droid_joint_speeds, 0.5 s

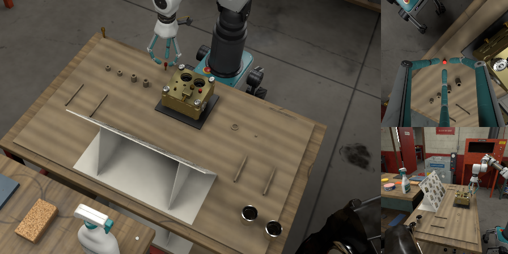R joints 135 33 -100 124 113 -82 67, 520 -38 66, 0 0 -100, 94 34 0, 30, tips 0 -21 199, 19 11 199, -18 11 199. Torso joints 154. Base. Camera 1451 535 1250, -51 -24 -83, -51 86 7

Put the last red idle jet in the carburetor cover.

[-0.04, 0.00, -0.02, 0.03, -0.05, 0.03, 0.02, 0.92, 0.000, 0.010, -0.004, -0.013, -0.008, -0.003, 0.012, -0.008, -0.004, 0.000, 0.000, 0.000, 0.000]
